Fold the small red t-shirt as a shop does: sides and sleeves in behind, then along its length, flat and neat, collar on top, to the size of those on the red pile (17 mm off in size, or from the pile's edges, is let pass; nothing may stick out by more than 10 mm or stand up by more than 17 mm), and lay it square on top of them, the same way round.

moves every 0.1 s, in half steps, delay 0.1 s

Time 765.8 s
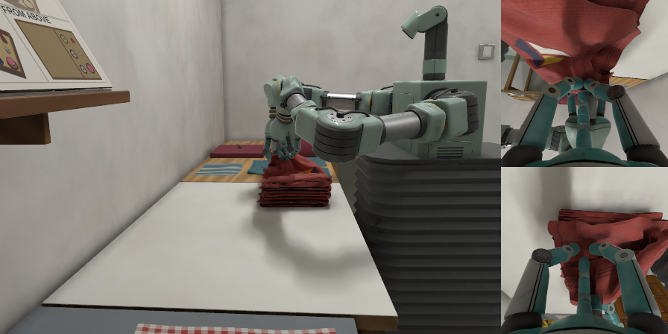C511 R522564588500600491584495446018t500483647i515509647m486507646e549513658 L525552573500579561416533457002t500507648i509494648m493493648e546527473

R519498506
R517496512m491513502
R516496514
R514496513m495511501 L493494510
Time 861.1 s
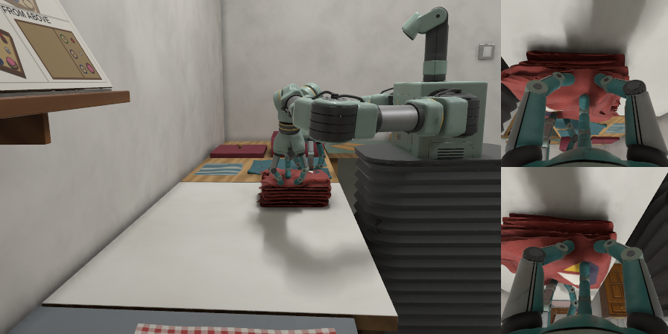C511 R547568591499597475585488448035t500474647i522512646m478513647e557525673 L527569559501597524412512454035t500526647i522487646m478487647e544518477

hold
R503502499 L500498500
R503498499i505504502 L500494500t500501500i501500501
R503492499 L500488500
R503484499 L503482499
R503478499i505504502 L503476499
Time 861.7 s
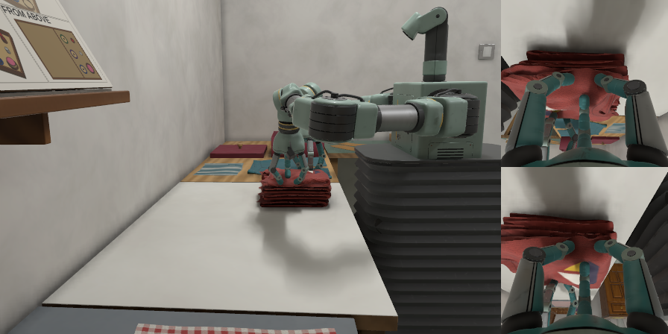C511 R547568591499597475585488448037t500474647i523513647m478513647e557524673 L527568559501597524412512454036t500526647i523487647m478487647e544517477

R504474500500500500500 L503472499
R504476502i502502501 L503472499i499500499
R502478501i499500500 L503476499
Rt500501500i497497499
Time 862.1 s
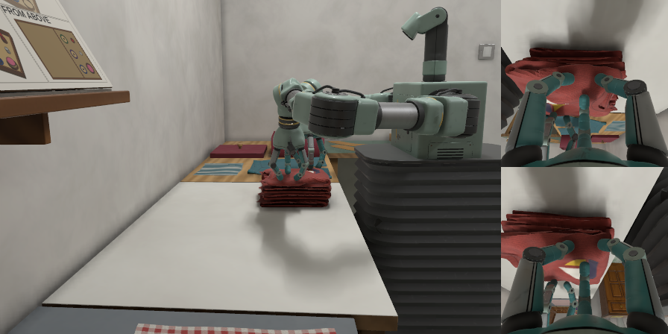C511 R547565591499597475585488448040t500473647i527516648m478513647e557522673 L527564559500597524412512454036t500527647i523487647m478487647e544515477

Ri496497499 L503490499t500499500
Ri497497499
hold
Ri499499499
hold
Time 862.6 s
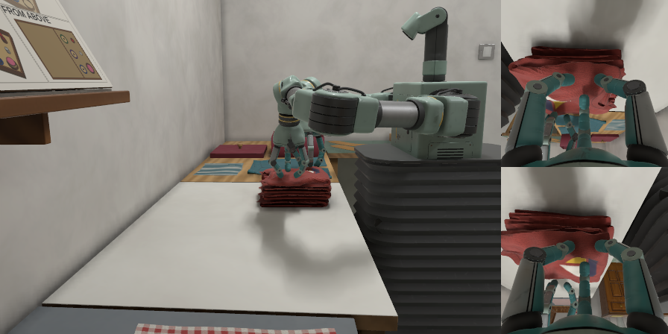C511 R547563591499597475585488448036t500474647i523513647m478513647e557521673 L527563559501597524412512454035t500526647i522487646m478487647e544514477

hold
R502492505498500499500t500498500i502501500m498501500 L502494496503502499500t500503500i502499500m498499500
R500488509496500500500t500489500i509505500m491505500 L501492492505502498500t500511500i510494500m490495500
R500484515493500501500t500481500i516509500m484509500 L501490487507502499500t500519500i517490500m483491500
R499486517491500500500t500476500i521512500m479512500 L503488484509500500500t500524500i522487500m478488500
R498486519491500500500t500474500i524514500m476513500 L504488480511500500500t500526500i523486500m476486500
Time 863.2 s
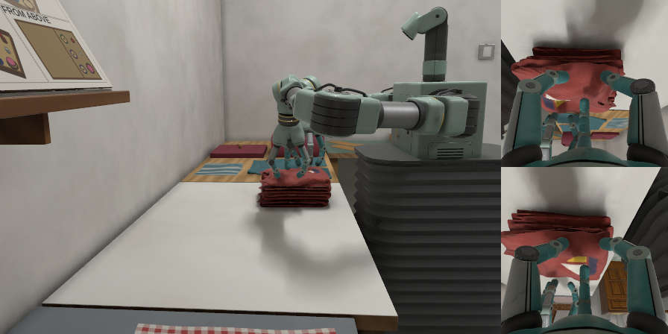C511 R547562593499596472585486449068t500457647i536521647m464521647e559521676 L527562557501596527411514456070t500544647i537479647m463479647e545515474

R497488521488500501500t500476500i523513500m477513500 L505486478513500499500t500523500i522487500m478487500
R495486522487500501500t500484499 L505486478513500499500t500516500
R496488524487500501500i508505499m492505499 L506488476513500499500m492495499
R496490524485500500500 L506490476515500500500
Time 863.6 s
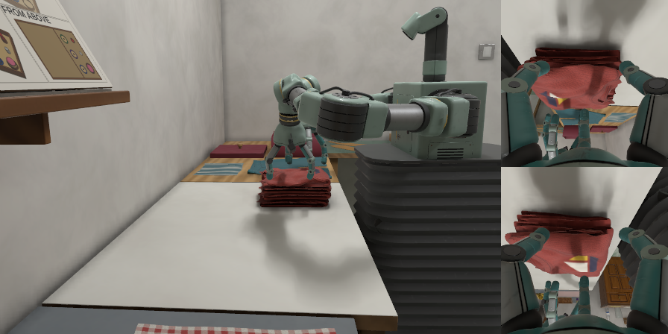C511 R546560595499594467585484450116t500434647i557533647m443533647e562523680 L527560555502594533412517456116t500566647i557467647m443467647e547516470

R495492526484500502500t500499500 L505492474515500500500
R495494526482500501500e537540536 L505494474518500499500
R493496525482500501500 L505496474518500499500
R492500527482500501500 L506498472518500499500
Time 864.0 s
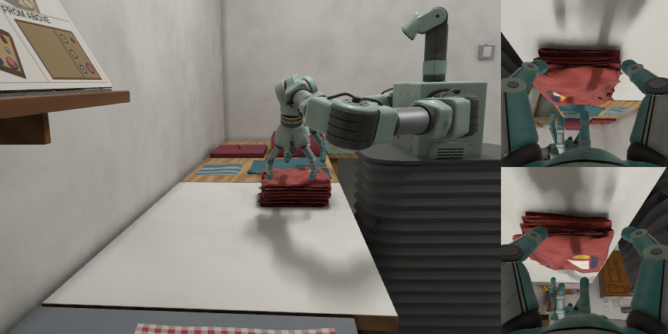C511 R545559599498591459585480451120t500432646i559534647m441534647e567526685 L528559551502591541412520458120t500568647i558466647m441466647e551519464

R492500527482500501500 L504500471518500499500
R492502527480500500500 L504502471520500500500
R492502527479502502500 L506504472521500498500
R492506527479502502500 L506506472521500498500
